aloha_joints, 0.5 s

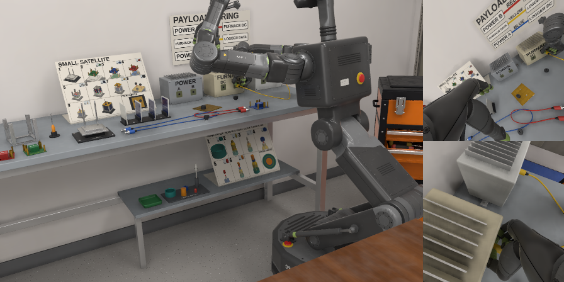R joints 95 4 -80 48 -117 92 -27, 692 -46 842, 40 40 -82, -16 -85 -50, 4, tips 16 33 106, 18 59 108, 6 45 63, -10 44 55, -22 42 51. L joints 117 62 -60 109 86 -105 44, 450 300 1113, 0 0 -100, -100 1 0, 96, tips 15 12 123, 21 -106 124, 4 -106 125, -13 -107 122, -28 -104 102. Torso joints 180. Base. Camera -1069 1425 1341, 76 -56 -33, -60 -80 -4
[2.050, 1.081, -1.047, 1.906, 1.500, -1.830, 0.770, 1.00, 0.015, 0.012, 0.123, 0.021, -0.106, 0.124, 0.004, -0.106, 0.125, -0.013, -0.107, 0.122, -0.028, -0.104, 0.102, 1.665, 0.065, -1.400, 0.831, -2.034, 1.610, -0.463, 0.04, 0.016, 0.033, 0.106, 0.018, 0.059, 0.108, 0.006, 0.045, 0.063, -0.010, 0.044, 0.055, -0.022, 0.042, 0.051, 0.180, 0.000, 0.000, 0.000]

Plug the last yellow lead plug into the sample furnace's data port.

[2.049, 1.081, -1.048, 1.906, 1.500, -1.830, 0.769, 1.00, 0.015, 0.012, 0.123, 0.021, -0.106, 0.124, 0.004, -0.106, 0.125, -0.013, -0.107, 0.122, -0.028, -0.104, 0.102, 1.664, 0.070, -1.400, 0.841, -2.039, 1.606, -0.458, 0.00, 0.020, 0.050, 0.097, 0.022, 0.040, 0.096, 0.006, 0.045, 0.063, -0.010, 0.043, 0.056, -0.021, 0.041, 0.051, 0.180, 0.001, 0.000, 0.000]
